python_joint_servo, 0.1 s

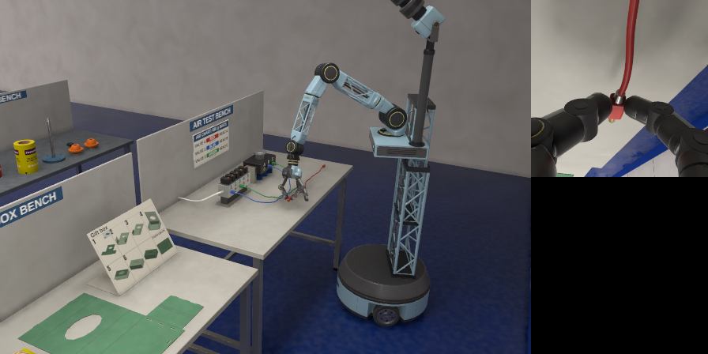R joints -14 53 14 106 -125 -15 -27, 644 387 77, 5 44 -90, -100 9 -1, 10, tips 0 -19 175, 30 96 175, 0 14 177, -30 98 175. Torso joints 679. Base. Camera 537 3015 1247, 9 -92 -37, -99 -10 2
arm.servo_j([-0.241, 0.933, 0.244, 1.856, -2.181, -0.259, -0.467])
arm.gripper.move(0.010)
arm.move_thumb(0.000, -0.019, 0.175)
arm.move_index(0.030, 0.096, 0.175)
arm.move_middle(0.000, 0.014, 0.177)
arm.move_ring(-0.030, 0.098, 0.175)
torso.move(0.679)
base.move(0.000, 0.000, 0.000)

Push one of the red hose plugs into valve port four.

arm.servo_j([-0.241, 0.931, 0.244, 1.856, -2.177, -0.256, -0.463])
arm.gripper.move(0.000)
arm.move_thumb(0.000, -0.006, 0.170)
arm.move_index(0.030, 0.093, 0.177)
arm.move_middle(0.000, -0.007, 0.168)
arm.move_ring(-0.030, 0.094, 0.177)
